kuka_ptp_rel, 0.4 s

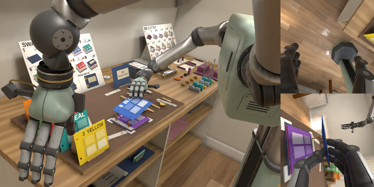R joints 49 72 -91 93 -8 68 48, 420 -228 105, -2 100 -6, 12 6 99, 0, tips 0 -9 144, 23 7 146, 0 7 147, -23 6 146. L joints -25 141 13 107 -54 36 -134, 494 402 269, 0 0 -100, 0 -100 0, 126, tips 0 76 145, 23 -74 147, 0 -74 147, -23 -74 147. Torso joints 732. Base. Camera 307 786 610, 9 -90 -43, -98 -16 14

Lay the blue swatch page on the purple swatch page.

R: PTP_REL {A1 -0.70, A2 -1.04, A3 -0.26, A4 -1.31, A5 0.20, A6 -0.16, A7 -0.59}
R: GRIP(0.2)
